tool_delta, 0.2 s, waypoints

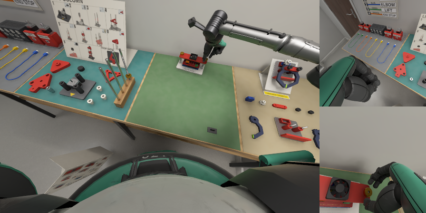R 259 372 515, 4 100 4, 69 -5 73, 31, tips 15 24 124, 23 70 125, 6 70 125, -10 40 66, -21 39 59. L -653 -11 171, 26 96 10, 67 -11 -73, 0, tips 15 -47 121, 23 -50 125, 4 -46 123, -12 -47 120, -27 -52 109. Base. Head -6 56. Camera 1313, 1 87 49, 100 -1 0

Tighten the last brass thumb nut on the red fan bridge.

R500500500500503449501t499499500i500500500m500499500r500500499l500499500 L499500499500500500501t504486493i497513494m501503499r500500500l500500500
